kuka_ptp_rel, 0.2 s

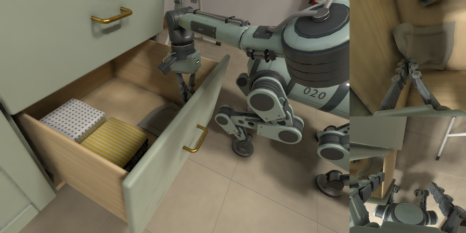R joints 74 7 -79 79 -107 95 -110, 551 73 345, 0 0 -100, 0 -100 0, 116. L joints 22 51 -46 98 59 -92 -59, 401 308 140, -25 1 -97, 97 -4 -25, 5. Torso joints 38. Camera 236 795 545, 28 -67 -68, -88 -47 10

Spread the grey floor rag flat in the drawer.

L: PTP_REL {A1 0.86, A2 -1.99, A3 -2.31, A4 -1.96, A5 -2.52, A6 0.89, A7 -4.13}
L: GRIP(4.3)
